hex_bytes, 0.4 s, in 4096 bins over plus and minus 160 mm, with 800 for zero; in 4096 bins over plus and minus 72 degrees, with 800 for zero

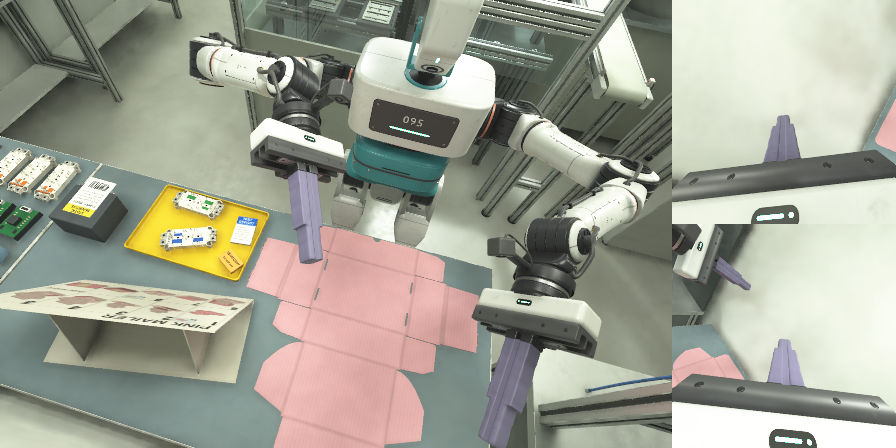R -2 391 204, 14 24 -96, -80 -54 -26, 0. L 212 439 11, -46 21 -86, -45 78 43, 0. Base. Camera 1701, 7 84 54, 100 -8 0

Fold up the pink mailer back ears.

0DA5E18838974B9AC0FFC268C877876A154251EFFD800800800
